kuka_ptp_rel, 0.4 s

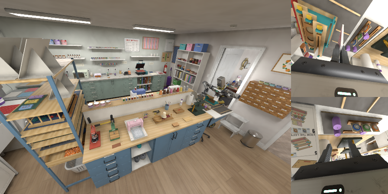R joints 118 4 -114 76 -85 44 43, 581 94 162, 56 37 -74, -56 83 0, 51. L joints 138 62 -111 87 -55 98 -42, 430 310 263, 11 -33 -94, 95 32 0, 5. Torso joints 356. Base. Camera 2382 1673 1199, -23 -84 -49, -97 24 5

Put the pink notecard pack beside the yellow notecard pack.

R: PTP_REL {A1 0.02, A2 -0.04, A3 0.05, A4 -0.08, A5 0.06, A6 0.07, A7 -0.07}
L: PTP_REL {A1 5.92, A2 -3.44, A3 2.21, A4 11.92, A5 7.87, A6 -2.49, A7 9.81}
L: GRIP(0.0)
